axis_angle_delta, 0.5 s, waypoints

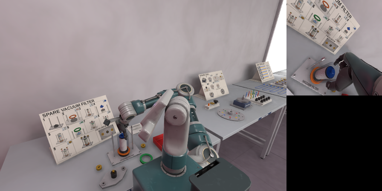R 465 6 142, 0 -12 -99, 100 1 0, 41, tips 15 7 124, 15 82 126, 7 45 63, -10 42 56, -22 41 51. Base. Camera -204 253 657, 80 -47 -37, -51 -86 -2

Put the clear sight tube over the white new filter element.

position: 0.0 0.0 0.1; rotation: -0.39 0.84 -0.38 0.2; gripper: 4.6; thumb: 0.0 -0.4 0.0; index: 0.0 0.3 0.0; middle: 0.0 -0.1 0.1; ring: 0.0 0.0 0.0; little: 0.1 -0.1 0.1
base: 0.0 0.0 0.0
